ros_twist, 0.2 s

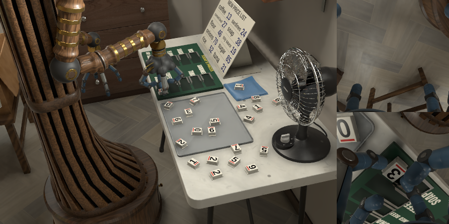R 346 -126 780, 0 0 -100, 24 97 0, 38, tips 0 -25 173, 34 0 132, 0 32 179, -34 0 132. L 198 419 567, 0 0 -100, 0 -100 0, 195, tips 0 110 179, 110 0 179, 0 -110 179, -110 0 179. Base. Camera -242 -1572 1774, 31 75 -58, 90 -44 -8

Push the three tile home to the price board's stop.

right_twist: {linear: {x: 0.006, y: 0.006, z: -0.010}, angular: {x: 0.00, y: 0.00, z: 0.00}}
right_gripper: {position: 0.038}
right_thumb: {thumb_x: 0.000, thumb_y: -0.006, thumb_z: 0.009}
right_index: {index_x: 0.000, index_y: 0.000, index_z: 0.000}
right_middle: {middle_x: 0.000, middle_y: 0.000, middle_z: 0.000}
right_ring: {ring_x: 0.000, ring_y: 0.000, ring_z: 0.000}
left_twist: {linear: {x: 0.000, y: 0.000, z: 0.000}, angular: {x: 0.00, y: 0.00, z: 0.00}}
left_gripper: {position: 0.195}
left_thumb: {thumb_x: 0.000, thumb_y: 0.000, thumb_z: 0.000}
left_index: {index_x: 0.000, index_y: 0.000, index_z: 0.000}
left_middle: {middle_x: 0.000, middle_y: 0.000, middle_z: 0.000}
left_ring: {ring_x: 0.000, ring_y: 0.000, ring_z: 0.000}
cmd_vel: {linear: {x: 0.000, y: 0.000}, angular: {z: 0.00}}
